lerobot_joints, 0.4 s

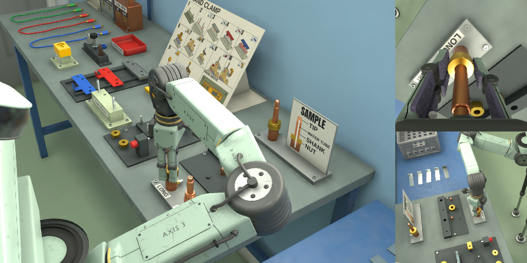R joints 11 111 -78 110 -66 94 136, 521 327 935, 0 0 -100, 57 82 0, 34. Torso joints 590. Base. Camera 283 -483 1633, 29 77 -57, 94 -35 1
{"j1.pos": 11.3, "j2.pos": 110.6, "j3.pos": -77.9, "j4.pos": 109.6, "j5.pos": -66.3, "j6.pos": 93.6, "j7.pos": 135.8, "grip.pos": 28, "t1.pos": 590.2, "forward.pos": 0.0, "left.pos": 0.0, "turn_left.pos": 0.0}

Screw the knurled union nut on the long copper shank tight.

{"j1.pos": 11.7, "j2.pos": 112.0, "j3.pos": -78.8, "j4.pos": 109.6, "j5.pos": -65.4, "j6.pos": 92.3, "j7.pos": 147.0, "grip.pos": 0, "t1.pos": 590.5, "forward.pos": 0.0, "left.pos": -0.1, "turn_left.pos": 0.0}
